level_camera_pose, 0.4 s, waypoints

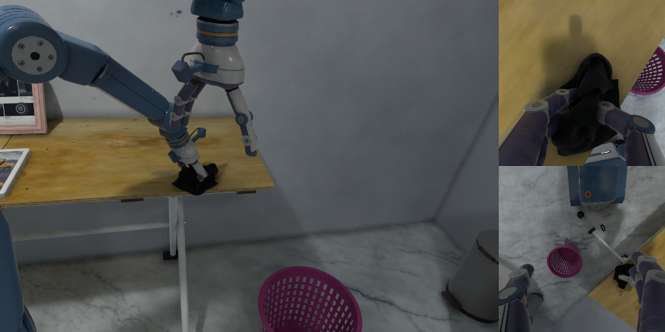R -37 251 498, 0 100 0, -85 0 52, 126, tips 0 -75 146, 12 74 147, -12 74 147. L -102 548 802, 28 91 29, 72 0 -70, 3, tips 0 15 142, 12 -6 146, -12 -4 142. Camera 1316, 5 53 85, 100 -10 0
R491563375500600500415500552126t500500500i500500500m500500500 L475637451528591529572500430003t500500500i500500500m500500500

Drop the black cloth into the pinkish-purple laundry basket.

L472638449528592529572500430000t500473485i500526485m500515492
